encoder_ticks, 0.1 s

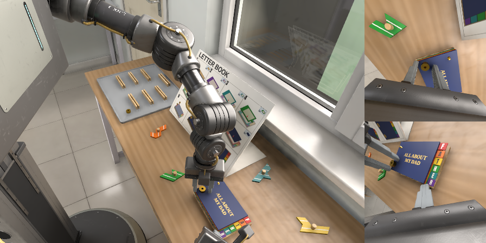R joints 55 30 -91 66 -34 17 -115, 542 -133 22, 6 69 -72, 83 -43 -35, 0. L joints 70 -5 -107 59 -67 -9 59, 511 6 45, -1 0 -100, 100 -9 -1, 36. Torso joints 835. Base. Camera 454 -448 730, -1 75 -67, 100 1 0
2670,2392,1008,2800,1661,2242,742,0,2845,1993,832,2719,1285,1945,2724,36,835,0,0,2048

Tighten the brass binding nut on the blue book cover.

2670,2392,1008,2800,1661,2241,742,0,2854,2006,842,2751,1273,1939,2740,36,835,0,0,2048
